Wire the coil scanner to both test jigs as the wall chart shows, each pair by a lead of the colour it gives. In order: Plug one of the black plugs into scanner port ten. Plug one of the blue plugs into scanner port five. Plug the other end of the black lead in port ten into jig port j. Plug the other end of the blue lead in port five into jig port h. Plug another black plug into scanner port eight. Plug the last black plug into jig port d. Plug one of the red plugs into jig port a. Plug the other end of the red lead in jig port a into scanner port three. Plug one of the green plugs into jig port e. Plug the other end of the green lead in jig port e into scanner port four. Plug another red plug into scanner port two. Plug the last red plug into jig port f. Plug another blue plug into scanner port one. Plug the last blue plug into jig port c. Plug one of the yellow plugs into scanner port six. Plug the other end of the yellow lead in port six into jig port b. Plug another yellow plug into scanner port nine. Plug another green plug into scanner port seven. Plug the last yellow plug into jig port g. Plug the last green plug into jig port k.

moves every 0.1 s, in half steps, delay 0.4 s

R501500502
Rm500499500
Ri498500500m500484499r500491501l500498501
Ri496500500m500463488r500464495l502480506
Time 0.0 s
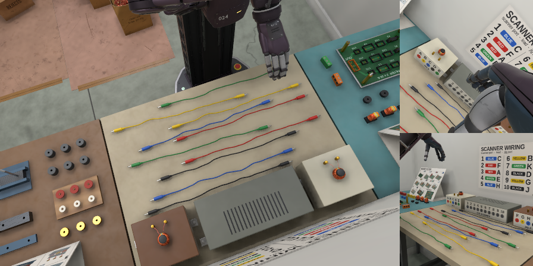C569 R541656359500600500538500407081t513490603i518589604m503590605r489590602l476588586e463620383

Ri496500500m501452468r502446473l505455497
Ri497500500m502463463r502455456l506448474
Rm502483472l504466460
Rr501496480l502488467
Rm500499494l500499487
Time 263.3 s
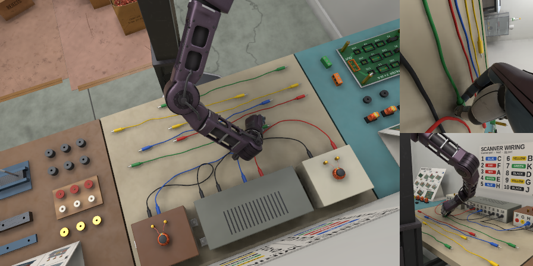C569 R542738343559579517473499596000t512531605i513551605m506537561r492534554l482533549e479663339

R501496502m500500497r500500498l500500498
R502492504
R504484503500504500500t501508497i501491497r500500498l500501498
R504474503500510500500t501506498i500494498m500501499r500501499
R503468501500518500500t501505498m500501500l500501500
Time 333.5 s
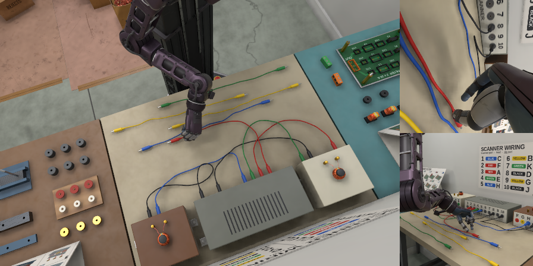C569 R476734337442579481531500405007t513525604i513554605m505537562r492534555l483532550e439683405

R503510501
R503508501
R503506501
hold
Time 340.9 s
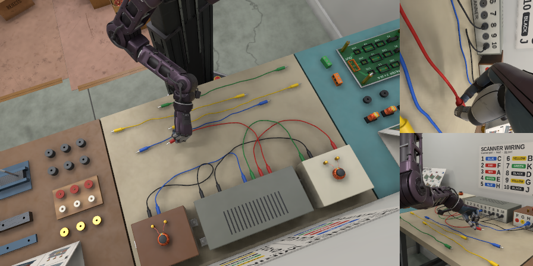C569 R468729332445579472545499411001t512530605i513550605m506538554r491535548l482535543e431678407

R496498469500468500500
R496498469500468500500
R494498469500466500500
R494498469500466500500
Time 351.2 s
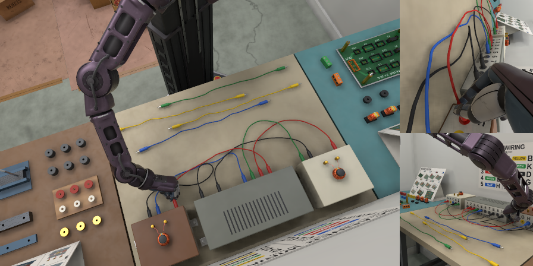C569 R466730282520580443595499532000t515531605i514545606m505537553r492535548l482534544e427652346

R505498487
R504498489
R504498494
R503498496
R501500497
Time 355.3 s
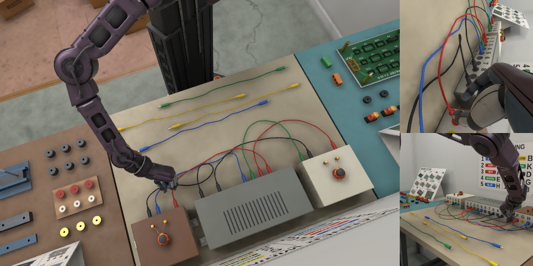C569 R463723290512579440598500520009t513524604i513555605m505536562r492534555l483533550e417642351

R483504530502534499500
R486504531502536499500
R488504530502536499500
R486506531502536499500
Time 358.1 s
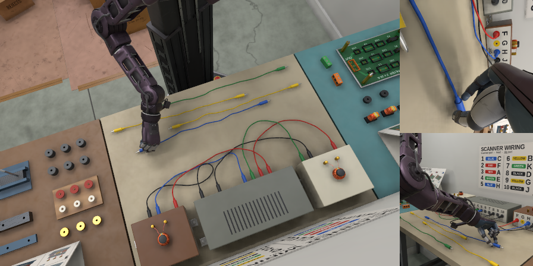C569 R440737328444579476540500408009t513524604i513555605m505536562r492534555l483533550e421669409

hold
R501500497
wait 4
R504502500
R503504501
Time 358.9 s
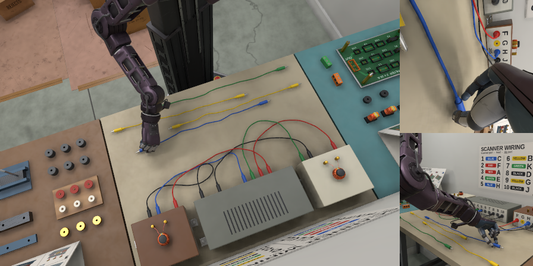C569 R440737328444579475540500408009t513524604i513555605m505536562r492534555l483533550e421669409

R502504499
R502502499
R504502498
R503502501t500501500
R503502501
Rt501504499i501498499
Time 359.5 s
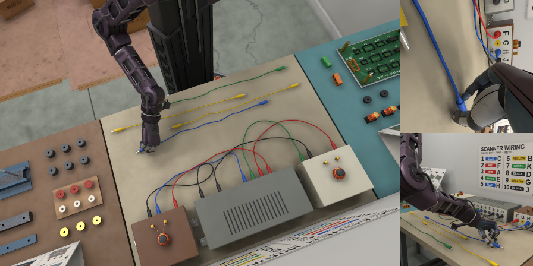C569 R440738328444579475540500408009t513524604i513555605m505536562r492534555l483533550e422670409

Rt501508498i501493498m500501498r500500498l500500498
Rt501508498m500500497
Rt501508498i501492498r500500497l500500498
Rt501504499i501495499m500500497l500500498
Rr500500498
Rt501504499i501495499m500500497r500500498l500500498
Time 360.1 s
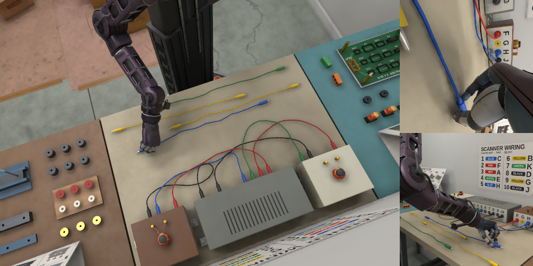C569 R440738327444579475540500408006t512526604i513554604m505536561r492534555l483533550e422670409

Rr500500498l500500498
Ri501494499m500500497r500500498
Rr500500498l500501498
Rt501505499m500500498r500500498
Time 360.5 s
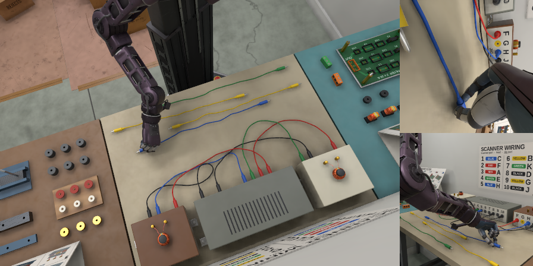C569 R440738327444579475540500408001t513530603i513551604m505537557r492534552l482533547e422670409

Rt500506499i501494498m500501498l500501498
Ri501493498r499501498
Rl500501499
Rt501506498
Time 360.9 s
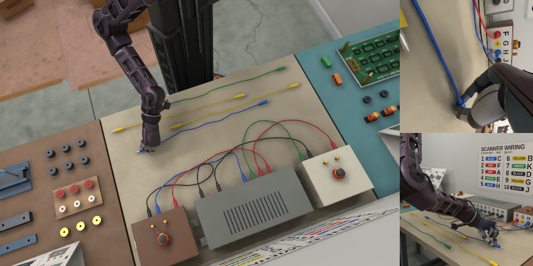C569 R440738327444579475540500408001t513530603i513550605m505537554r492534549l482534545e422670409

R502498499i501492498r500501499
R502492499
R503484501500498500500
R507474501498492501500t501504499i501495499r500501500
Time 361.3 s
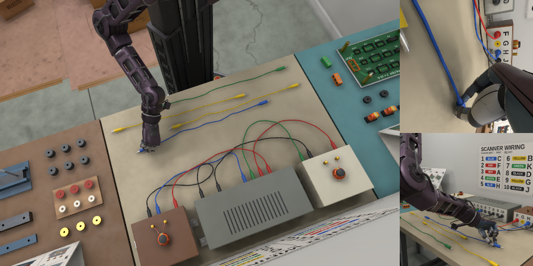C569 R440738327444579475540500408001t512530604i513550605m505538553r491535547l482535543e422670409

R513464500498486501500t500503499i500498499m500500502r500500502l500499501
R519458498500476500500m500500503l500499502
R525456497500470500500i500497499r500499503
R541466498500468500500t500503500m500500503l501499502
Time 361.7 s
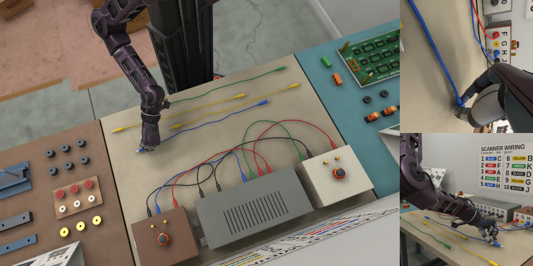C569 R440736328444579475541500409001t513530604i513550605m505537553r492536547l482535543e421669409

R557476499500470500500
R571488500500472500500
R575494500500474500500
R577498499500476500500t501504499i501495499
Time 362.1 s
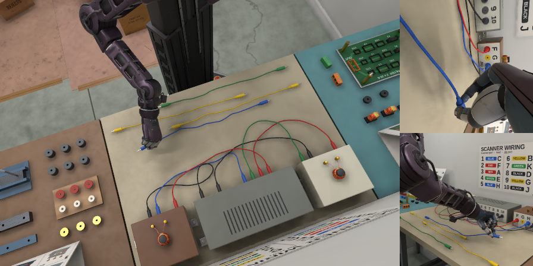C569 R444728327449579466555500417002t512530604i513551605m505537555r492535549l482534545e415663408

R579498498500476500500
R579498498500474500500
R577500499500474500500e507514455
R577500499500476500500
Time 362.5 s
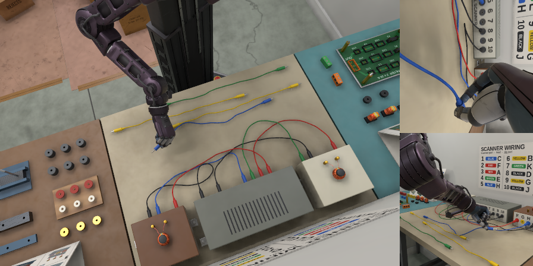C569 R457726327456579457569500428002t512529604i513550605m506537557r492535550l482533546e414662403

R579500498500476500500
R577498499502476499500
R576498497502476499500
R576498497500476500500
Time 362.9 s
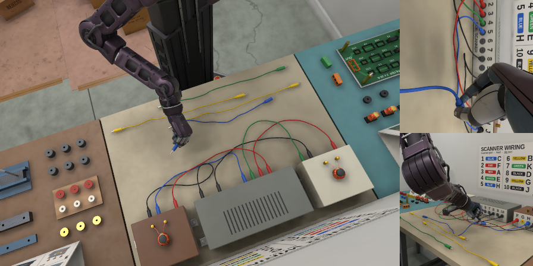C569 R472726327464579450580500441002t512529605i514550605m505537557r492535550l482533546e416665397

R578498496500476500500
R577498499500474500500
R577500499502474499500
R577500499502476499500t501506498i500495498
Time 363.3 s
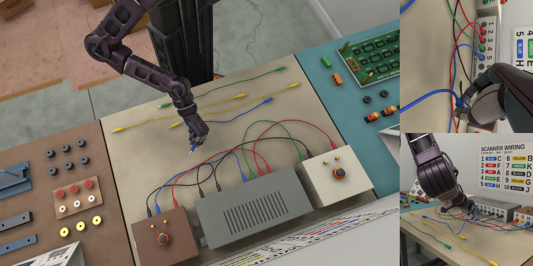C569 R486726327472579445589500454002t512529605i514550605m505537557r492535550l482533546e419669388

R579498498501476497500i500494498m500500499
R579498498499476498500t501507498i501493498r500500499l500501499
R577498499500474500500t501508498m500500498
R577498499500474500500t501509497i501492497m500500498r500501498
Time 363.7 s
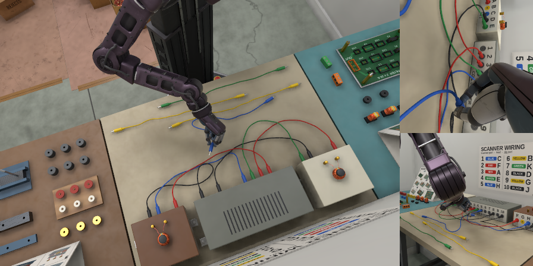C569 R501726326481579441595500469002t512529604i514550605m505537557r492535550l482533546e425673380

R574498498502476499500m500500498l500501499
R574498498502476499500m500500498r500501498l500501498
R577498499500476500500
R577498499500474500500
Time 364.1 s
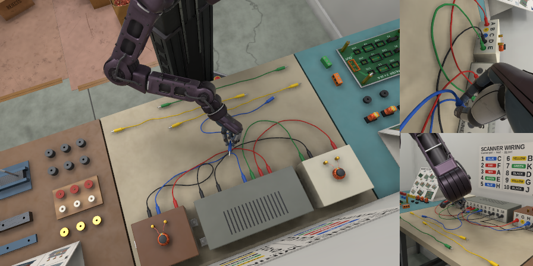C569 R516725326491579439599500485001t512530604i513549605m506537556r492535550l482534545e433676371

R574500498502476499500
R567504488502472499500
R561510480500470500500
R547518469500470500500
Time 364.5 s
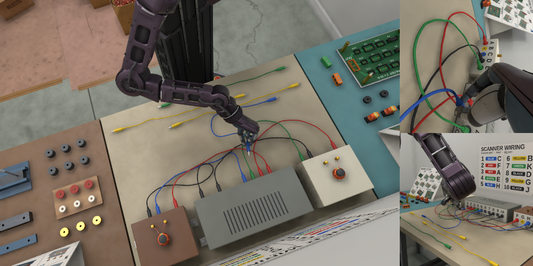C569 R531725326501579438600500501001t512530604i513549605m506537553r492536548l482535543e441678363

R535522466502474499500
R523518465501480497500
R519512469499488498500
R512508474500494500500
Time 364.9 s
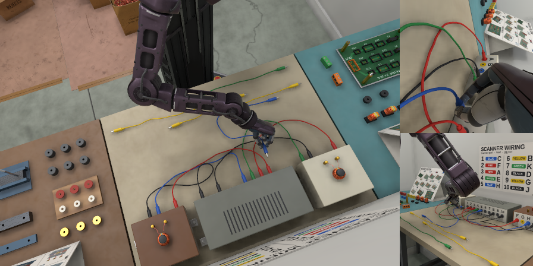C569 R544727323512579440598500520001t512530604i513549605m506537553r492536547l482535543e451677354

R508504481t501505499i501494499
R504502489t501503499i500496499m500500501r500500501l500499501
Rm500500502r500499502l500499502
Rt501504499m500500503
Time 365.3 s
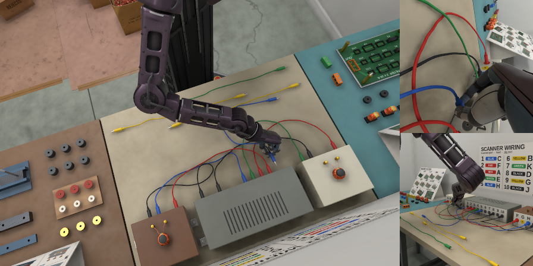C569 R548730316520579441595499531001t513530604i513549605m506537553r492536547l482535543e457673345

Rr500499502l501499502
hold
hold
hold
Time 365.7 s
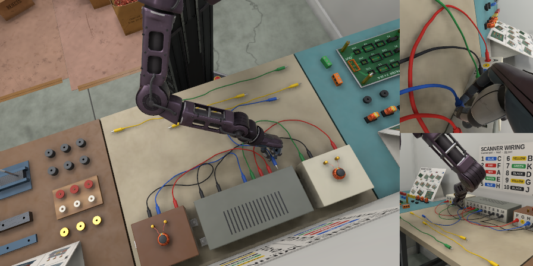C569 R549731314520579442595500532001t513529604i513549605m506537554r492535549l482534544e458671343

R500500504
hold
R500500504
hold
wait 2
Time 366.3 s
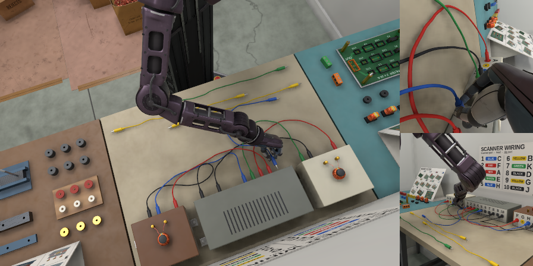C569 R549731314520579442595499532001t513529604i513549605m506537556r492535550l482534545e458671343

R503500501
R504498500500502500500
R505496497500504500500
R505496497
R505498497
R505498496500502500500
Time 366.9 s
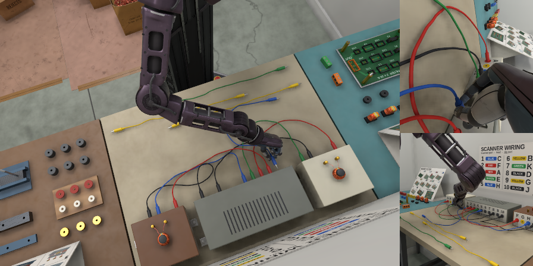C569 R549731315520579442595499532001t513529604i513549605m506537556r492535550l482534545e458671344

R503498496
R503498496
R503500496
R503500496
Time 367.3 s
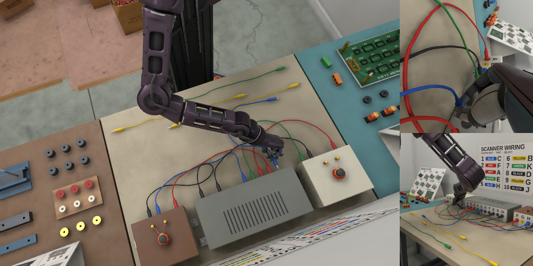C569 R550730314519579442595499530001t513529604i513549605m506537556r492535550l482534545e459672344

R502500495
R502498495
R502498495
R503498496
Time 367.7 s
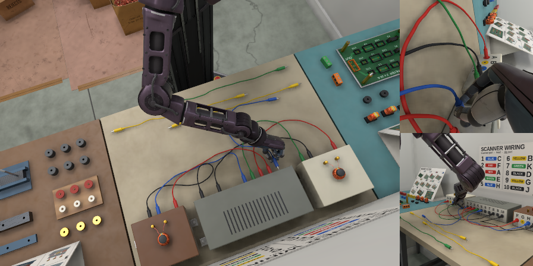C569 R551730313518579442596499529001t513529604i513549605m506537556r492535550l482534545e460672343

R503500496
R502500495
R502498495
hold
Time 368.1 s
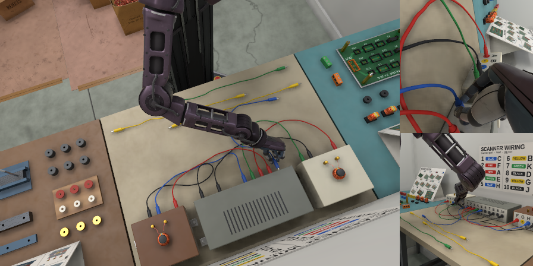C569 R551730311518579442596499529001t513529604i513549605m506537556r492535550l482534545e461671343

R501500502t499506499i501496499m500499501
hold
hold
hold
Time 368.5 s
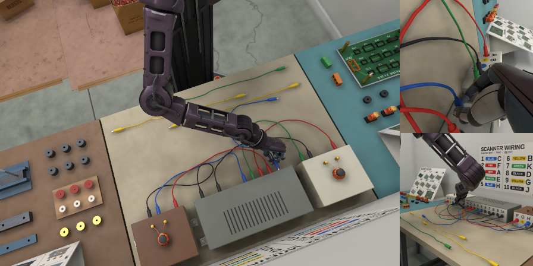C569 R551730311518579442596499529001t514529604i513549605m506537556r492535550l482534545e461671342

hold
hold
Rt499503499i500496499m500500499
Rt500501500i500499500m500500499
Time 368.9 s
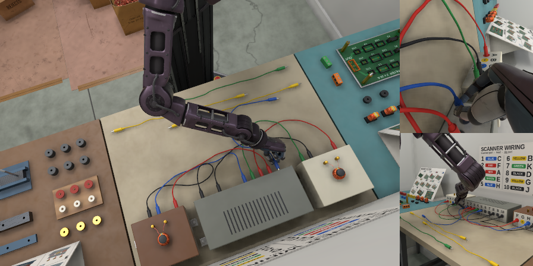C569 R551730311518579442596499529000t513530605i514549605m506536557r492535550l482534545e461671342

Rt500498500i500502500m500500501
Rt500497500i500504500m500500501
Rt500497500i500503500
hold
Rt500498500i499500500m500500502r500500502l500500501
Rr500499504l500499503
R500500504
R499500507498498501500t499500500m500500502l500500503
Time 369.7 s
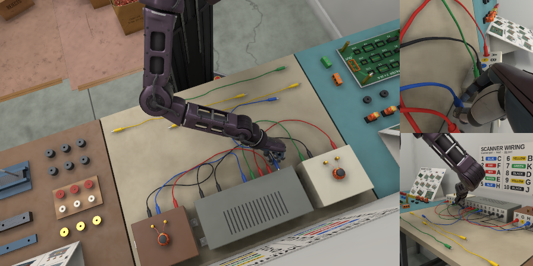C569 R551730311518579442596499529005t513527605i513553605m506536557r492535550l482534545e461671342

R498502510r500500502l500500501
R497504508m499500502l500500501
R498504510500498500500m499500502l500500501
R498504510
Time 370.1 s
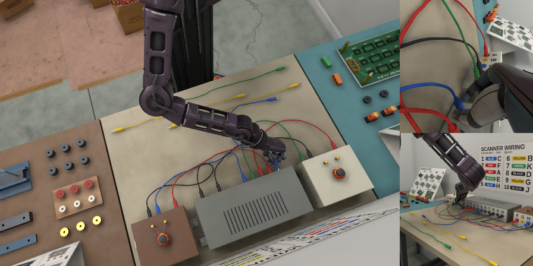C569 R551730311518579442596499529007t513525605i513553605m506536559r492534554l482533548e461671342

R498504510500496500500
hold
hold
Rt500504500i500497500
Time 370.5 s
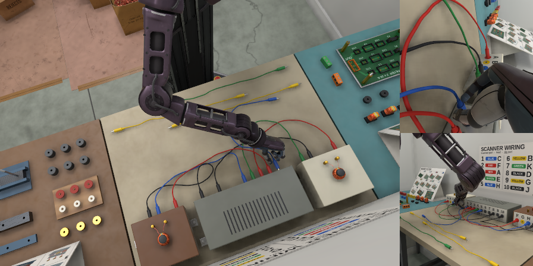C569 R550731312519579442595500531006t512526605i513553605m505536562r492534555l482533550e460671343

Rt500507500i501495500
Ri501494500
Rt500507500i501494500
Rt500502499
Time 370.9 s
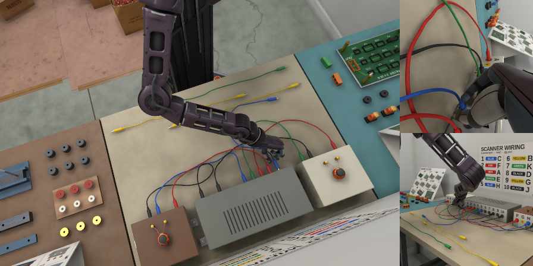C569 R550732313520579442595500532006t512526605i513553606m505536562r492534555l482533550e460671343

Rt501507498i501495498m500500499r500500499
Rm500500498r500500498l500500498
Rt501509498i501494498m500500497
R501500502t500508498r500500497
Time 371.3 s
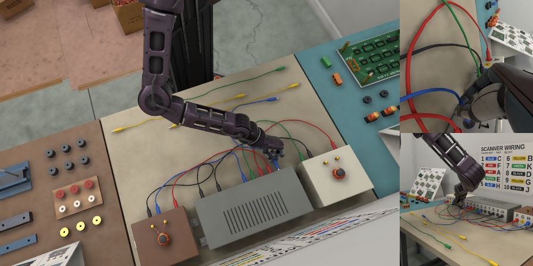C569 R550732313520579442595500532000t513531606i514548606m505536562r492534555l482533550e460671343

Ri501493498m500500498l500500498
hold
Rm500500498r500501499l500501498
hold
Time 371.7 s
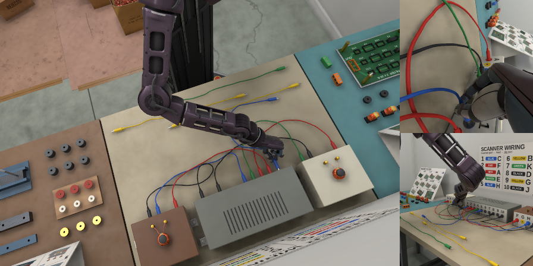C569 R550732313520579442595500532000t513532605i514548606m505536560r492534554l482533548e460671343

R501498497
R504496494
R502494490i500492498r500500499
R504494489t500508497i501491497
R505496487t499510497i501490497m500501499l500500499
R506498488t500511496i502490496m500501498r499501498
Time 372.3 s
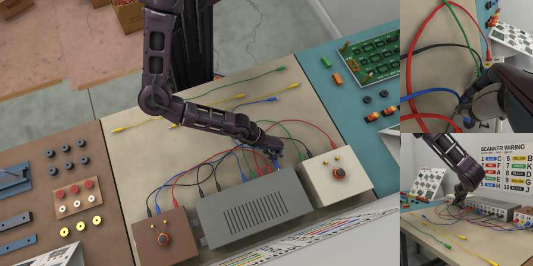C569 R550732313520579442595500532000t513533605i514548606m505536557r492535551l482534546e460671343

R505498487t500512496i502489496l500501498
R507498486t500513495i502488495m500500498r500501498
R508498483t499513495m500500498r500501498
R507500481m501500498l500500499
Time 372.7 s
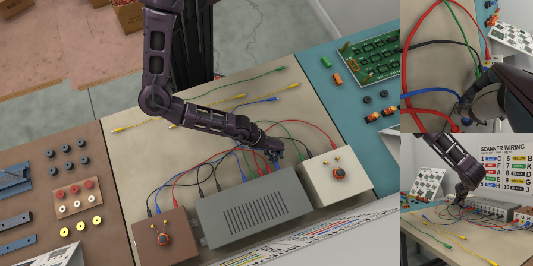C569 R550731312520579442595500532000t513532605i514547606m505536557r492535550l482534546e461670342

R507500481
R506500484
R506498484
hold
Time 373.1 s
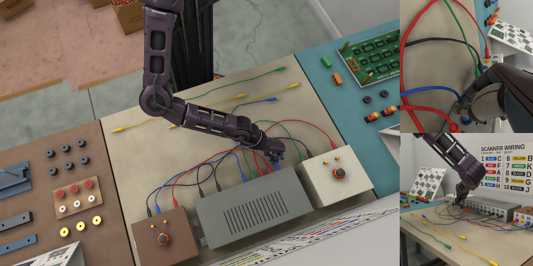C569 R551731311520579442595500532000t515533605i515547606m505537555r492536548l482535544e462670341

hold
R504500489
R503500492
R502500495t497513496m500501499
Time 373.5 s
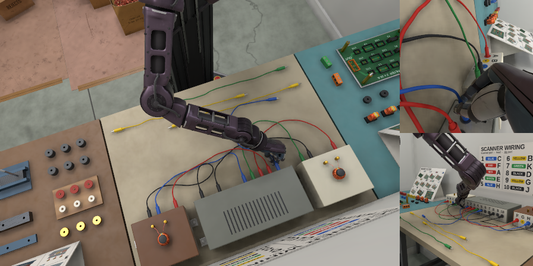C569 R551731310520579442595500532000t515533605i515547606m506537553r491536547l482535543e462669340

R503500496
R502500499
R500500500
R500500500
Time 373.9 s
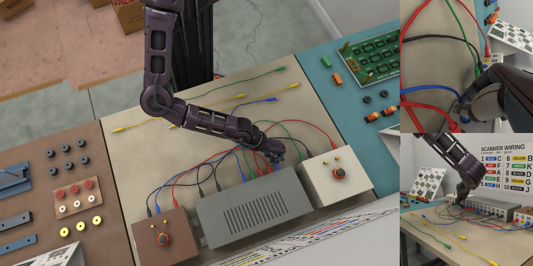C569 R551731310520579442595500532000t515533605i515547606m506537553r491536547l481535543e462669340

hold
hold
Rt500512495
R501498502
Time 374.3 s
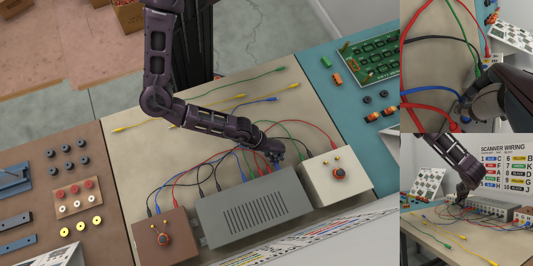C569 R551731310520579442595500532000t513533605i514547606m506538553r491536547l481535543e461670341

R500498504
R501498506
R501498506t501509497i501491497
R499498507t500506498i500494498m500499502r500500501l501500501
Rt500507498i500493498r500499501
R500498504t501509497i501491497
Rt502510497i502490497
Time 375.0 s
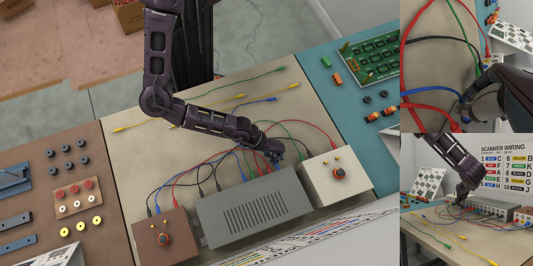C569 R551731310520579442595500532000t513533605i514547606m506538553r491536547l481535543e461670341

Rt502511496i502489496
Rt502512496i502488496m500500499r500501499l500500499
hold
Rt502512496
Rr500500499
Rt501508497i500492497m499500501r500499501l500500501
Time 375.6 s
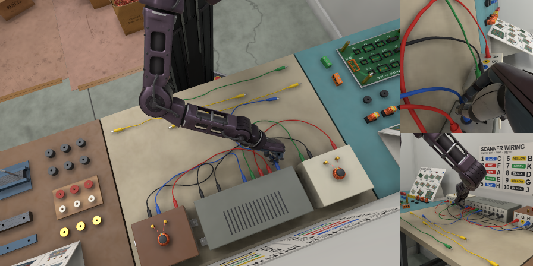C569 R551731311520579442595500532000t512533605i514547606m506537554r492536548l482535543e461670341

Rt501499499i500500499m499500505r500497503l500499503
Rt501493499i499505499m500499507r500498507l500499504
Rt500492500i499506500m500500507
Rt500493500i499506500m500500504
Rt500497500i500503500r500500502l500500501
Ri500501500m500500501l500500501
Rr500500501l500500501
Rl501499503
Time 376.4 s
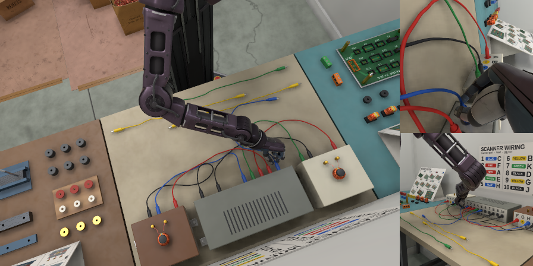C569 R551731311520579442595500532003t513528604i513550605m505537560r492534553l482534547e461670341

Rl501499502
Rl500500501
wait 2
R500490504
R499480512
R498470523
R498464538
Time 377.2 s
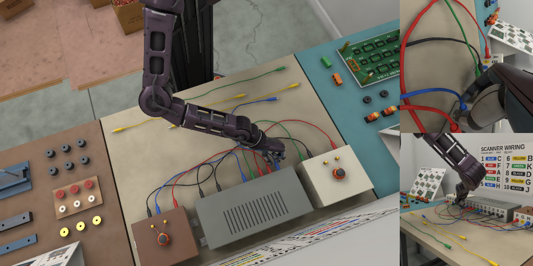C569 R551731311520579442595500532007t513525604i513554606m505537562r492534555l482533550e461670341

R500462555500496500500
R502464570501490502500
R508474574504480503500
R512486567504472505500
